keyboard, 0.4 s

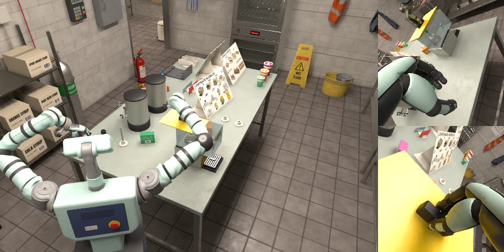R -32 958 1308, -1 100 -1, 47 2 88, 12, tips 12 28 106, 19 52 107, 3 53 109. L -541 911 1052, 0 100 0, -87 0 -49, 30, tips 12 -18 104, 18 -61 105, 3 -61 105. Base. Camera 1314, 0 61 79, 100 0 0

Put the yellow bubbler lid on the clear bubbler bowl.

R> d83 f14 w18 q1 x12 L> x1
